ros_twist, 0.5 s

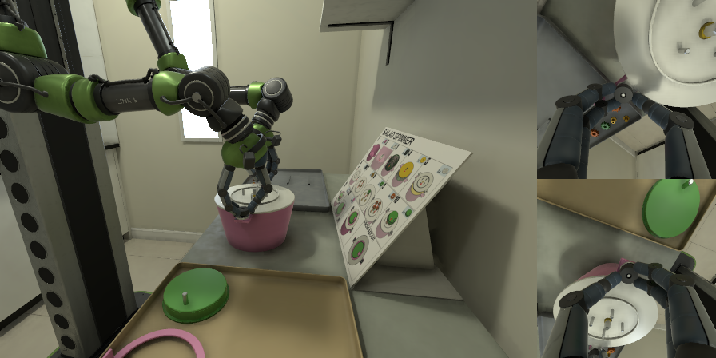R 560 -136 132, -4 -3 -100, -86 -50 5, 15, tips 0 -15 143, 12 18 146, -12 16 145. L 533 91 132, 3 4 -100, -65 -76 -5, 17, tips 0 16 144, 12 -22 147, -12 -15 146. Base. Camera 727 -580 336, -24 93 -29, 97 25 -1

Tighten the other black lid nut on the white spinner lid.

right_twist: {linear: {x: 0.000, y: 0.000, z: 0.000}, angular: {x: 0.00, y: 0.00, z: 0.00}}
right_gripper: {position: 0.000}
right_thumb: {thumb_x: 0.000, thumb_y: 0.000, thumb_z: 0.000}
right_index: {index_x: 0.000, index_y: 0.000, index_z: 0.000}
right_middle: {middle_x: 0.000, middle_y: 0.000, middle_z: 0.000}
left_twist: {linear: {x: 0.007, y: 0.000, z: 0.000}, angular: {x: 0.00, y: 0.00, z: -0.04}}
left_gripper: {position: 0.024}
left_thumb: {thumb_x: 0.000, thumb_y: 0.004, thumb_z: 0.001}
left_index: {index_x: 0.000, index_y: -0.008, index_z: -0.001}
left_middle: {middle_x: 0.000, middle_y: -0.007, middle_z: 0.000}
cmd_vel: {linear: {x: 0.000, y: 0.000}, angular: {z: 0.000}}
